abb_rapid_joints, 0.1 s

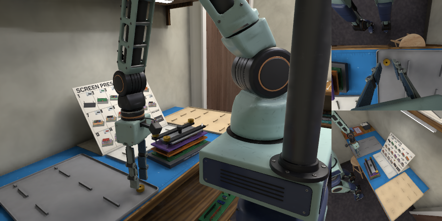R joints -46 29 -24 137 36 20 -24, 323 130 52, 0 0 -100, -24 97 0, 38. Torso joints 429. Base. Camera -140 562 430, 60 -75 -28, -79 -62 -5
MoveAbsJ [-45.8,28.7,-23.9,137.4,35.8,19.6,-23.6], vmax, fine, tool0;
g_MoveTo 37.6;
Set_torso [429.3];
Set_base [0.0,0.0,0.0];

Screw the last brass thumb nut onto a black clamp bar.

MoveAbsJ [-44.8,29.4,-22.7,137.4,36.7,18.7,-24.3], vmax, fine, tool0;
Set_base [0.0,-0.1,0.0];
